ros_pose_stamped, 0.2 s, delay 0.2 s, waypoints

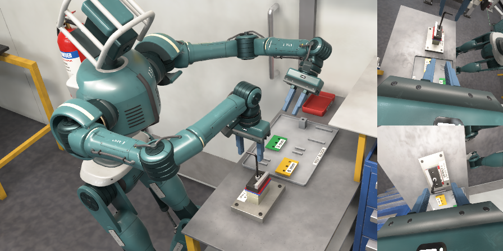R 471 15 192, 0 0 -100, -99 12 0, 54. L 517 222 221, -19 -69 -70, -98 18 10, 24. Base. Camera 936 -938 1117, -46 65 -60, 86 49 -12
right_pose: {position: {x: 0.4710, y: 0.0154, z: 0.1917}, orientation: {x: 0.664, y: -0.748, z: 0.002, w: 0.001}}
right_gripper: {position: 0.0542}
left_pose: {position: {x: 0.5173, y: 0.2223, z: 0.2214}, orientation: {x: 0.606, y: -0.695, z: 0.212, w: 0.323}}
left_gripper: {position: 0.0237}
base: {forward: 0.0000, left: 0.0000, turn_left: 0.000}

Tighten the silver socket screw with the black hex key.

right_pose: {position: {x: 0.4712, y: 0.0153, z: 0.1910}, orientation: {x: 0.933, y: -0.360, z: -0.001, w: 0.000}}
right_gripper: {position: 0.0142}
left_pose: {position: {x: 0.5169, y: 0.2214, z: 0.2214}, orientation: {x: 0.607, y: -0.695, z: 0.210, w: 0.323}}
base: {forward: 0.0003, left: -0.0004, turn_left: 0.000}
